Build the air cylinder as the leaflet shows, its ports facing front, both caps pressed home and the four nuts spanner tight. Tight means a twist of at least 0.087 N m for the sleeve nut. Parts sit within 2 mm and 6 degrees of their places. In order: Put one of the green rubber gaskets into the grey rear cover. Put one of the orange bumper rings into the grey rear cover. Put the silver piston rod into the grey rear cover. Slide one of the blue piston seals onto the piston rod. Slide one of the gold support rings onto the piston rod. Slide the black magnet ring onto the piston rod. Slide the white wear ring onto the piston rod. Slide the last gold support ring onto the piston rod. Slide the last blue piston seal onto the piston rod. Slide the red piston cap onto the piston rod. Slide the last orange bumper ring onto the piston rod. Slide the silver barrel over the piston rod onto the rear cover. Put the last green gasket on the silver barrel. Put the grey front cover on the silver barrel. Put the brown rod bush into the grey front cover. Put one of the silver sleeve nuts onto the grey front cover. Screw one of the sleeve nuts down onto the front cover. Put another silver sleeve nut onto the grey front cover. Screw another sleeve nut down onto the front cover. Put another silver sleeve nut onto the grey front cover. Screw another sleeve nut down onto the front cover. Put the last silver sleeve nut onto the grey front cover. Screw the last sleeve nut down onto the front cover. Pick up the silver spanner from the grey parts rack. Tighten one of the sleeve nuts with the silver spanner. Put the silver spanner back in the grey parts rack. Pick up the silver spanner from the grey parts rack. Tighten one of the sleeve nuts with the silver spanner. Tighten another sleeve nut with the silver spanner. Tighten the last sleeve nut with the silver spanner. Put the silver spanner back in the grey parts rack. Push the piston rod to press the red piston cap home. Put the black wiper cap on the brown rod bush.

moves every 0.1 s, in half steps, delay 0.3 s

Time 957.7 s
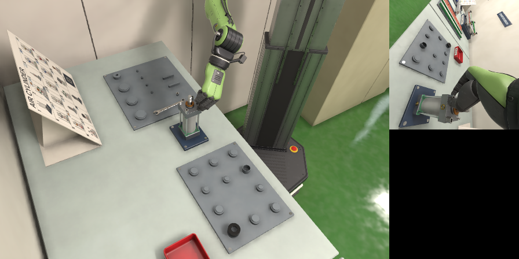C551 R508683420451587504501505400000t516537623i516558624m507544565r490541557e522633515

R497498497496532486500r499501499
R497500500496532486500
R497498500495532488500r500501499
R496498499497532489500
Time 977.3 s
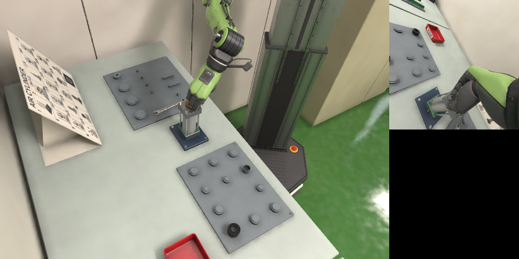C551 R508682420483597518443505418009t515530625i515563626m507544574r490541566e523637506

R503502500502480507500
R504502501503472508500
R504502501503468511500
R504500501505466512500
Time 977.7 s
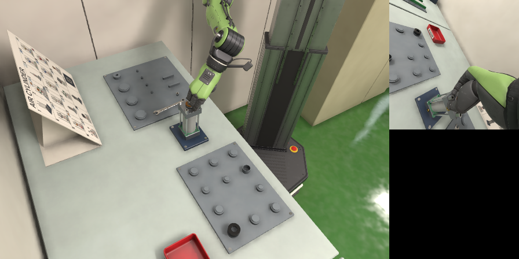C551 R508682420481597518446505416009t515530625i515563626m506544574r490541566e523636506

R503500500505468512500
R504500498504468514500
R506500500504468514500
R504502501504468514500
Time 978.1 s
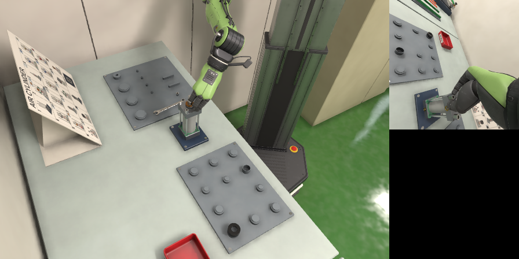C551 R508682420469594515468504405009t515530625i515563626m506544574r490541566e523635510

R503502503504470514500
R503502503504470514500
R504502501504470514500
R504502501502470515500
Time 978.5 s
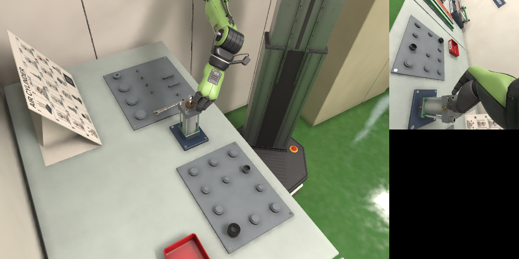C551 R508682420457590508490505401009t515530625i515563626m506544574r490541566e522634513

R504500501502470515500
R504502504502470515500t500502500i500499500
R503502503502474513500t500505499i501496499
R501502501502480513500t500509498i501492498m500500497r500500498
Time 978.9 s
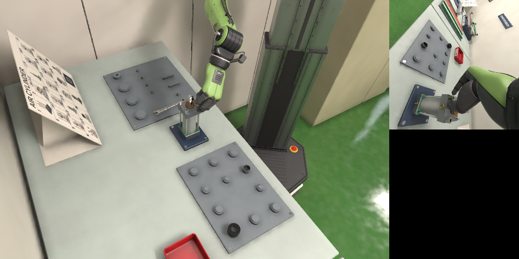C551 R508682420447585501509507401009t515530625i515563626m506544574r490541566e522633515

R501502501502488507500t499500500i500499500m500499500r500500501
Rm500500501
Ri500503501
R500500500500500500500t501500500i500501500
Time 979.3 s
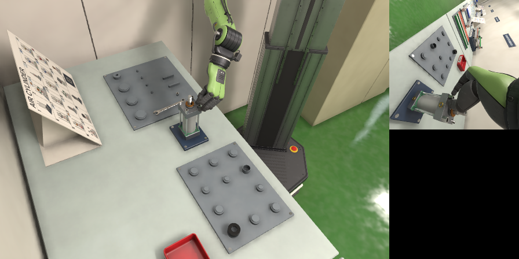C551 R508683420439579491527511404002t515535624i516559625m506544573r490541565e521631518

Rt500502500i500499500
Rt501507498i501494498m500500498r500500498
Rt500504500i500497500m500499500r500500499
Rt500503499i500498499
Rt501507498i501494498m500500498r500500499
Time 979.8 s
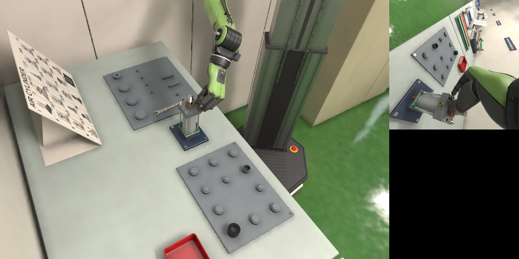C551 R508683420439579491528511405004t515533624i516561625m506544574r490541566e521631519

Rt501512496i502489496m500500497r500500497
R501500499500504497500m500500497
R500498497500510494500m500500497r500500497
R500498497498518490500m500500497r500500497
R500498497496524486500m500500497
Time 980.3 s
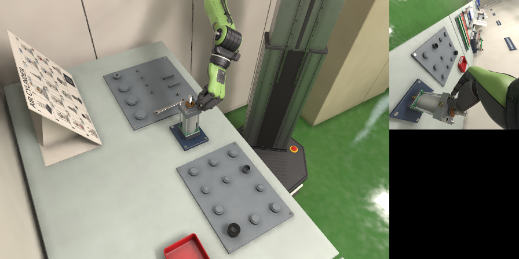C551 R508683420439579492527510404000t515536624i516558625m506543571r490541563e521631518

R500498497498528485500m500500497r500501497
R497498497498530485500
R497498497498530485500m501500497r500501497
R499498499495530485500
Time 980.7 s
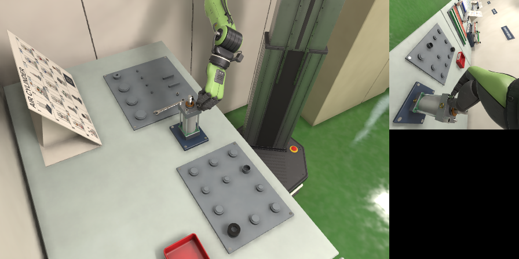C551 R508683420446584499512507401000t515536624i516557624m506543568r490541559e522633516

R499498499496530486500t502511496m500500497r500501498
R496498499496532486500
R496498499496532486500
R497500500498532487500m500502499
